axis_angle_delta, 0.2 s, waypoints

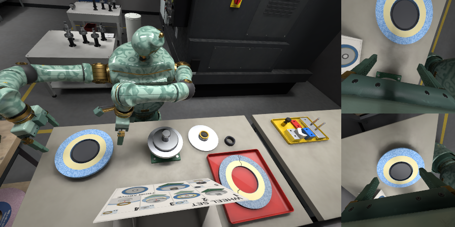R 500 -402 180, 0 20 -98, -100 6 1, 110. L 512 -132 184, -4 -21 -98, -100 4 3, 110. Base. Camera 920 -57 731, -64 21 -74, 21 97 10

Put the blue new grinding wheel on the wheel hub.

right position: 0.1 0.1 0.0; rotation: -0.83 0.55 0.03 0.1; gripper: 11.0
left position: 0.1 0.1 0.0; rotation: -0.88 0.47 0.03 0.1
base: -0.4 -2.4 -0.1
